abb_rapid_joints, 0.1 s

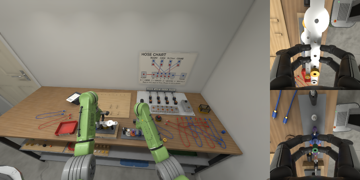R joints -23 -2 50 65 121 147 -33, 484 -25 80, 0 0 -100, -100 4 0, 12, tips 18 -14 131, 18 14 131, -18 13 131, -18 -13 131. L joints 10 -16 80 54 109 160 99, 483 271 158, 0 0 -100, -100 -1 0, 18, tips 18 18 129, 18 -16 130, -18 -16 130, -18 17 130. Torso joints 780. Base. Camera 119 4 778, 77 3 -63, 3 -100 0
T_ROB_R: MoveAbsJ [-23.3,-2.5,49.5,65.3,120.6,146.8,-33.4], vmax, fine, tool0;
T_ROB_R: g_MoveTo 12.4;
T_ROB_R: Set_thumb [18.2,-14.3,130.6];
T_ROB_R: Set_index [18.4,14.1,130.5];
T_ROB_R: Set_middle [-18.4,13.5,130.5];
T_ROB_R: Set_ring [-18.4,-13.3,130.6];
T_ROB_L: MoveAbsJ [10.2,-16.4,79.9,53.9,108.9,160.4,99.4], vmax, fine, tool0;
T_ROB_L: g_MoveTo 17.5;
T_ROB_L: Set_thumb [18.4,17.5,129.3];
T_ROB_L: Set_index [18.4,-16.0,130.1];
T_ROB_L: Set_middle [-18.4,-16.2,129.6];
T_ROB_L: Set_ring [-18.4,17.3,129.9];
Set_torso [780.0];
Set_base [0.0,0.0,0.0];

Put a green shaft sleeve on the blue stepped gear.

T_ROB_R: MoveAbsJ [-23.2,-1.9,47.0,66.2,122.5,144.4,-31.6], vmax, fine, tool0;
T_ROB_R: g_MoveTo 13.7;
T_ROB_R: Set_thumb [18.2,-14.7,130.5];
T_ROB_R: Set_index [18.4,15.1,130.5];
T_ROB_R: Set_middle [-18.4,10.5,128.5];
T_ROB_R: Set_ring [-18.4,-10.2,128.6];
T_ROB_L: MoveAbsJ [10.2,-16.4,80.0,53.8,108.8,160.5,99.4], vmax, fine, tool0;
T_ROB_L: g_MoveTo 2.8;
T_ROB_L: Set_thumb [18.4,5.3,122.0];
T_ROB_L: Set_index [12.4,4.0,118.1];
T_ROB_L: Set_middle [-23.4,4.8,117.7];
T_ROB_L: Set_ring [-23.4,-3.7,118.0];
